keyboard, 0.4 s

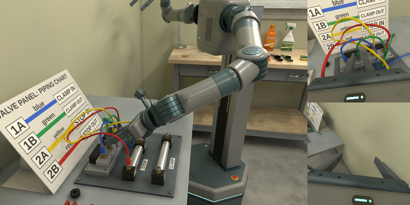R -114 66 1732, -68 64 -36, -57 -16 80, 128. L -149 459 704, -76 59 27, 34 0 94, 28. Base. Camera 549, 0 41 91, 100 0 0

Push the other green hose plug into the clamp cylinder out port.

L> d35 r27 s13
